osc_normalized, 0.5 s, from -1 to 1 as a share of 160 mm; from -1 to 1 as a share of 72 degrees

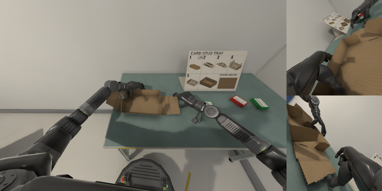R 539 -180 40, 50 34 -80, 51 62 59, 41, tips 18 8 117, 15 85 118, 6 44 74, -10 40 66, -22 39 59. L 586 106 34, 22 -27 -94, -60 72 -35, 96, tips 15 13 122, 21 -105 124, 4 -106 125, -13 -107 121, -28 -104 102. Base. Head 6 46. Camera 93 6 570, 66 8 -75, 11 -99 -1

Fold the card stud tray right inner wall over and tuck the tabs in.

[-0.002, 0.001, -0.072, 0.000, 0.000, 0.000, 0.16, -0.015, 0.004, 0.001, 0.000, 0.000, 0.000, 0.000, 0.000, 0.000, 0.000, 0.000, 0.000, 0.000, 0.000, 0.000, 0.000, 0.000, 0.000, 0.000, 0.000, 0.000, -1.00, -0.003, -0.007, 0.002, 0.006, -0.002, -0.002, 0.000, 0.000, 0.000, 0.000, 0.000, 0.000, 0.000, 0.000, 0.000, 0.000, 0.000, 0.000, 0.000, 0.000]
